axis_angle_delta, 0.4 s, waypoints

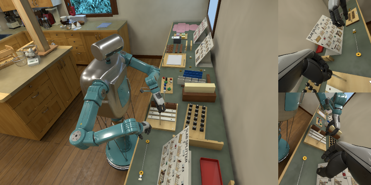R 374 -359 1073, 0 0 -100, 42 91 0, 32, tips 15 23 125, 21 71 126, 4 70 125. L 430 -118 1055, 2 1 -100, -71 71 -1, 13, tips 15 -32 124, 21 -59 125, 4 -61 125. Base. Camera 566 -921 1893, -25 73 -63, 96 25 -9

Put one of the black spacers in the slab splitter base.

right position: 0.0 0.0 0.0; rotation: -0.47 -0.15 0.87 0.6; gripper: 3.3; thumb: 0.0 0.0 0.0; index: 0.0 0.1 0.0; middle: 0.0 0.0 0.0
left position: 0.0 0.0 -0.9; gripper: 0.0; thumb: 0.1 -1.0 -0.3; index: -0.1 0.5 -0.2; middle: 0.0 0.5 -0.2
base: 0.0 0.0 0.0
